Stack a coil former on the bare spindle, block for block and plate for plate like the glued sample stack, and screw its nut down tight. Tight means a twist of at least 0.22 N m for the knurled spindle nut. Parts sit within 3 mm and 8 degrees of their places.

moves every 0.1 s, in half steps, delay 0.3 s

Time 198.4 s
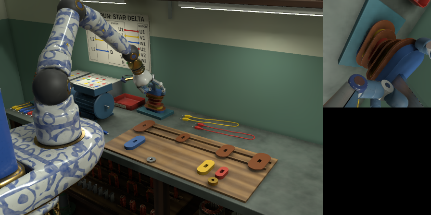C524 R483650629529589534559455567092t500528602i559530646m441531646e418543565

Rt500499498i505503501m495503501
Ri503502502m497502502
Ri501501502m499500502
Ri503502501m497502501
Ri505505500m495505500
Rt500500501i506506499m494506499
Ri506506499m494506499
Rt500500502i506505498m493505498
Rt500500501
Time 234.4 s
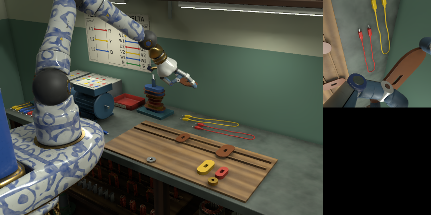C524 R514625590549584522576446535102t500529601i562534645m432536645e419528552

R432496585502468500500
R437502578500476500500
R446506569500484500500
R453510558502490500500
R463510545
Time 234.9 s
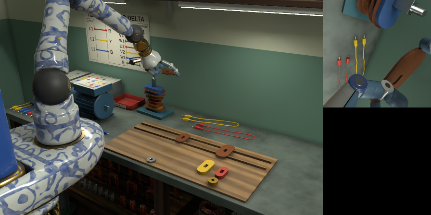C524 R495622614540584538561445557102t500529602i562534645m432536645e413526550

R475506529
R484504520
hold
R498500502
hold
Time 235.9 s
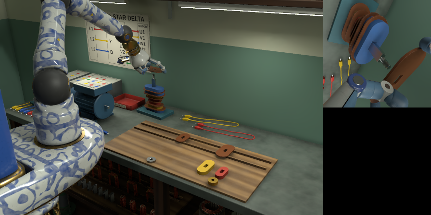C524 R483625629537583541556445562102t500529602i562534645m432536645e407531556

R500520500
R500516500
hold
hold
R500500500
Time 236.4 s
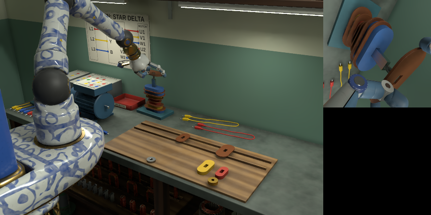C524 R482630630536583543555444562102t500529601i562534645m432536645e411532556

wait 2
R500508498
R500518498
R500526500e503512512
R500530500e506514513
R500538500e518514512
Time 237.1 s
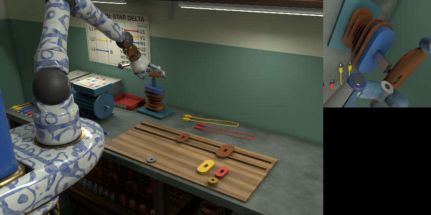C524 R482631629536583543555444562102t500529601i562534645m432536645e412532557

R500546500e528514511
R500540500e527512509
R500528500e523508505
R500520498e518506502
R500514500e512504502
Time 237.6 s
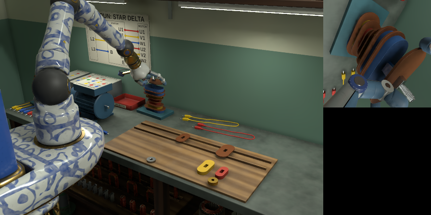C524 R482640630536583542555445562103t500529601i562535645m431536645e415535560

R500508500e508502501
Re504500499
hold
hold
Ri503502501m495503499
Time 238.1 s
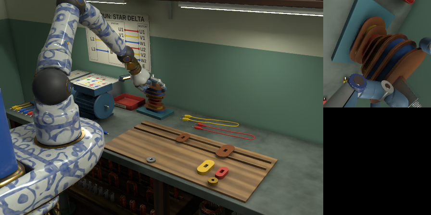C524 R482646630536583543555444562103t500529601i562535645m431536645e419537560

Rt500500501i502501502m495503500
R500500500498500500500i500500502m496502500
Rt500499498i503502501m496502500e500500500
Rt500499496i506504499m499502500
Rt500499497m500502501
Ri506504498m502501501
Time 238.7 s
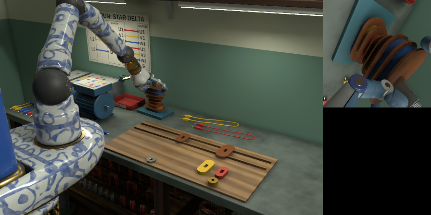C524 R482646630536584542555445563108t500528602i565536647m426539644e418537561

Ri504503499m502501501
hold
hold
Rt500500501
hold
R500498500
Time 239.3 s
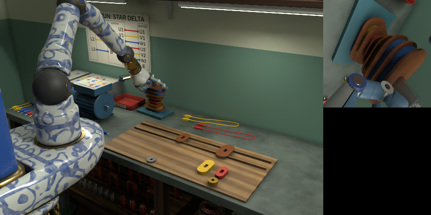C524 R482646630536583542555445562115t500528599i573542645m427542645e419537560

R500490500t500500501
R502478498t500500501
R506466485500498500500
R514460470500496500500t500500498
R527468440500490500500t500499497
R534484419498482502500e593446422
R539494412498476502500e615456407
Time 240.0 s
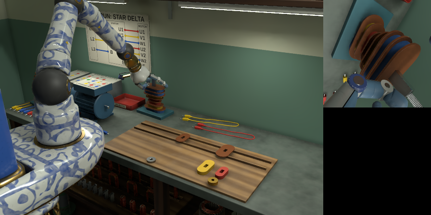C524 R482642629535583542555445563115t500528601i573542645m427542645e418535559

R538502415498470502500
R539508412498466502500
R541512410498462502500
R541516408498462502500t500501501
R539518410498462502500e545506444
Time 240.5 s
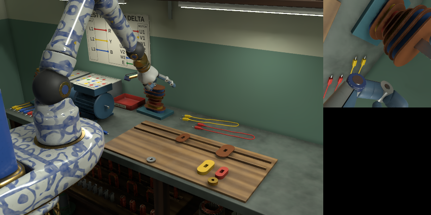C524 R492638607526584547541446573114t500527598i573542645m427542645e448522532

R539518410496462502500t500501502e533508460
R541516410496462502500e534512463
R543518408496462502500t500500502e536516463
R541518408498462502500t500500501e536520467
R541518410498462500500t500499498
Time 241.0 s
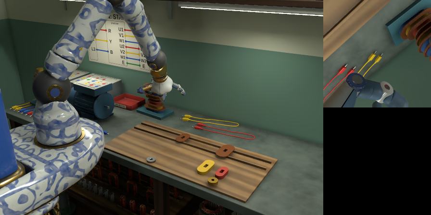C524 R501641586511585551517448583115t500528599i573542646m427542645e460523518

R541516412498464500500
R541516412496464501500
R541516410496462501500t500500499
R539518412498462498500
R541518412498464498500
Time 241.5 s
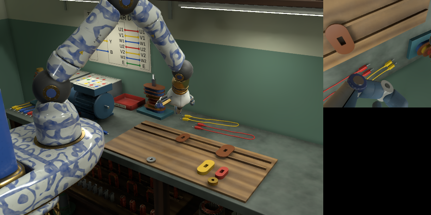C524 R513646559491586549485450585115t500527598i573542646m427542645e471530507

R541516412498464498500
R541516412496464499500t500500501
R539518412496464499500
R540518414498464498500t500501502
R541518410498464498500
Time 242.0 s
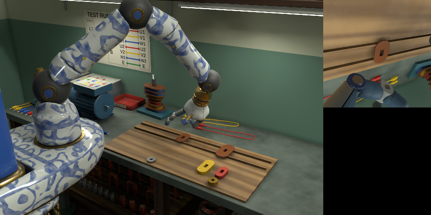C524 R523651535476588542456452576115t500527598i573542646m427542645e481540499

R541520410498466498500t500501502
R536526419498474498500t500500501
R531530430498482498500t500499498
R524534447500490498500e519548488
R516538466e515542492
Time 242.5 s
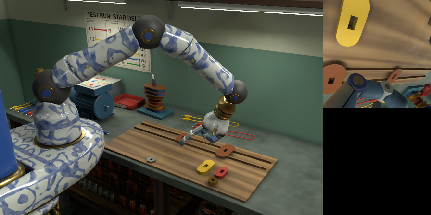C524 R534656511465589530433454558115t500528600i573542646m427542645e489555491

R508534485
R501526496
R500514500
hold
R500500500t500500501
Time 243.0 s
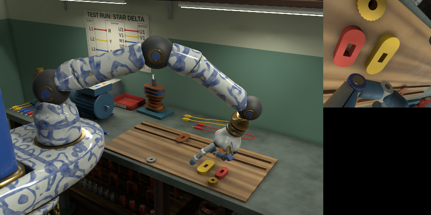C524 R538665500464589528429454554115t500527598i573542646m427542645e493565488

hold
Rt500501501i498499501m502499501
Rt500501502i496498501m505497501
hold
Ri496498500m505498500
Rt500499498i496498500m505497500
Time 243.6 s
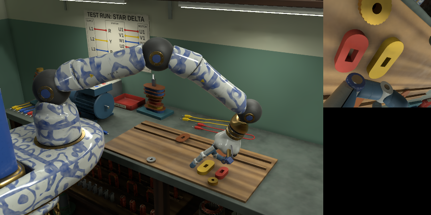C524 R538666500464589528429455554114t500528599i572542646m428541646e493565488

Rt500499497i496498500m506497500
Ri495497500m506496500
Ri494497500m506497500
Ri494497500
Ri496498500m502499500
Rt500500501
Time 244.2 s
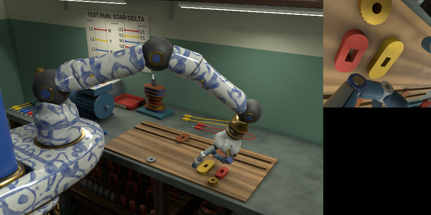C524 R538666500464589528429455554097t500527598i562536647m440535646e493565488

Ri499499500
Rt500500501
Rt500500501
R500506500t500501502
R499514496
R499524496498498500500
R499532496t500499498
R500530498t500499497
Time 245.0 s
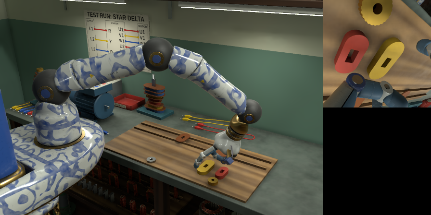C524 R538667500464589528429455554093t500528601i559534647m442534646e493566488

R500522498
R500510500
R500504500
hold
Rt500500501
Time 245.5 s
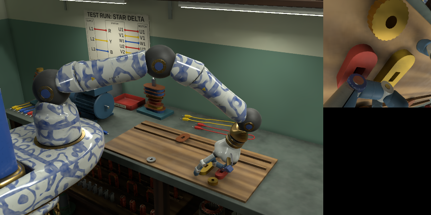C524 R538674500464589527429455554093t500527598i559534647m442534646e494571488

Ri496498500m503498500
Rt500500501i485491501m516491501
Rt500500502i485491501m516491501
Rt500501502i487492500m514492500
Ri487493499m513492499
Rt500501502i485493499m517491499
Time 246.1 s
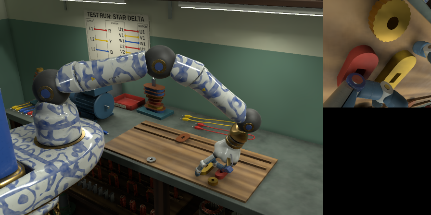C524 R538674500464589527429455554078t500527599i549528647m451529647e494571488

Ri485495499
Rm516493499
Rt500500501m516494499
hold
hold
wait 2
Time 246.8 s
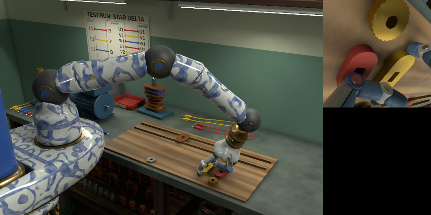C524 R538673500464589527429455554076t500529602i549525647m452525647e494571488

R500492500
R500480500
R497460506500502500500
R492444517500504500500
R485434538500510500500
R477430557500518500500
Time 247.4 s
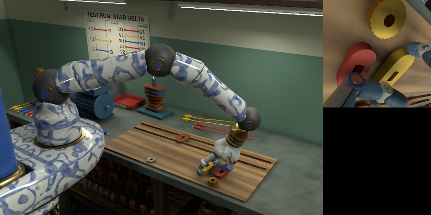C524 R538671500464589527429455554075t500529603i549525647m453522647e493567488

R469436572500526502500
R464444583502532502500
R462454585502536502500
R461458588502538502500
R461464590502538502500
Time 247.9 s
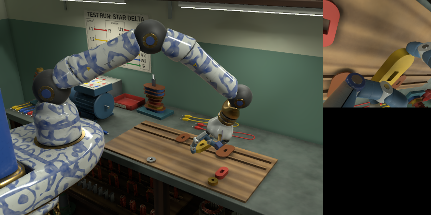C524 R532654513469589532438455565075t500528603i549524647m453522647e485547493

R461466590502538502500e458448538
R461470590502536502500
R461472590502536502500
R461472590502538502500
R459474592502538502500
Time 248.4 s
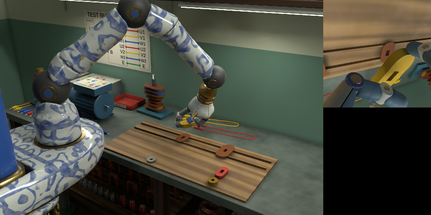C524 R522644538482589542464454581075t500528603i549524647m453522647e474532502

R459474592502536502500
R459474592502536500500
R461474592502538500500
R461476592502538500500
R461476592502538500500
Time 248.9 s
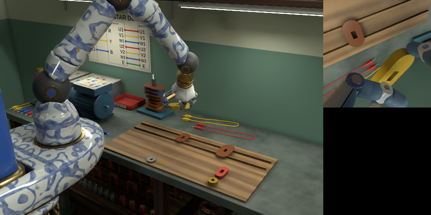C524 R513638560495588547491453588075t500529603i549524647m453522647e464524509

R459474592502536500500
R459474592502536500500
R459474594502538498500
R461476592500538498500
R461476594502538500500
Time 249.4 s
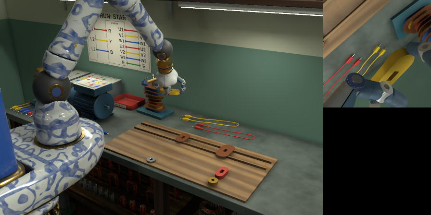C524 R502631587513587547525451584075t500529603i549524647m453522647e448518522

R462476596502536500500
R461474594502532498500
R463474587500524498500
R467478577500516498500
R476484562
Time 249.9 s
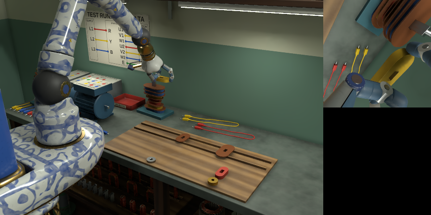C524 R492624612528587541551451570075t500528603i549524647m453522647e426521542

R480488547502504498500e467522528
R486492534
R491494521
R497496508
hold
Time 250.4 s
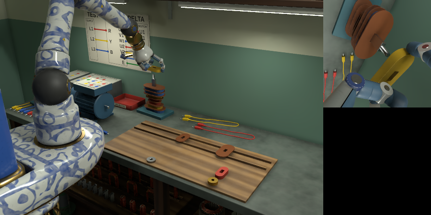C524 R485619629533586538558450565075t500529603i549524647m453522647e415528552

hold
hold
R503506496500492498500
R505510493500488498500
R505516495500492498500
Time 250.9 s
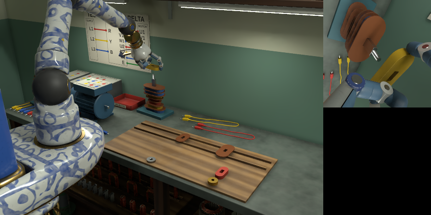C524 R484619631533586538557449564075t500529603i549524647m453522647e415528553

R502522498
R500522500
R500516500
R500514498
R500514500
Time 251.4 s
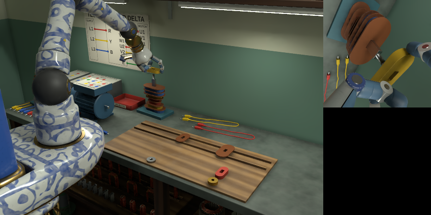C524 R485623630533586539553449568075t500528603i549524647m453522647e418528552

hold
R500502500
hold
hold
R500508500
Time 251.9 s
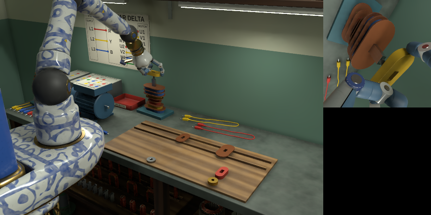C524 R485626630533586540553449568075t500528603i549524647m453522647e419529553

R500518500
R500526500
R500530500
R500538498
R500546498
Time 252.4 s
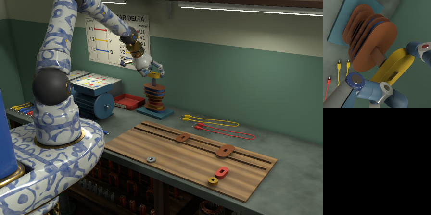C524 R485630630532586540553449568075t500529603i549524647m453522647e420530555

R500538500
R500526500
R500516498500498500500
R500510498
R500506500
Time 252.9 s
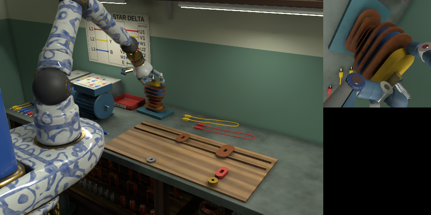C524 R485639630532586539553449568075t500529603i549524647m453522647e422534557

hold
hold
hold
Ri510506500m490506500
Ri513508499m484509498
Ri517509497m482510497
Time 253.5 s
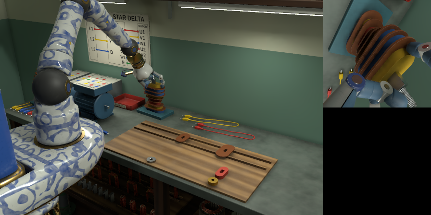C524 R485640630532586540552449568075t500528603i549525647m453522647e424534558

Ri512507498m486509498
Ri505505500m495506500
Ri500503501m500504501
Rt500499498i497501501m503502501
Rt500499497
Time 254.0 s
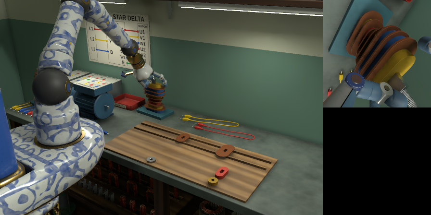C524 R485641630532586540552449568100t500529603i564534645m436532645e424535558

Rt500499497
Rt500499498
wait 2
R500490500
R500478498t500501500
R490464487500502500500t500501501
R484456472500506500500
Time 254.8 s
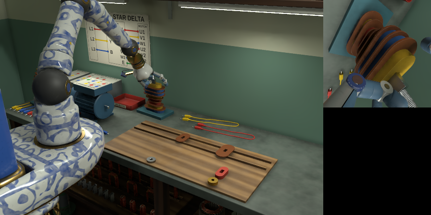C524 R485641630532586540552449568100t500527599i563536646m436537646e424534558

R489462447498514502500t500500502
R505476427496522502500t500500501
R526496420496530502500t500499498
R543510422496536502500t500499497
R551518427496538502500
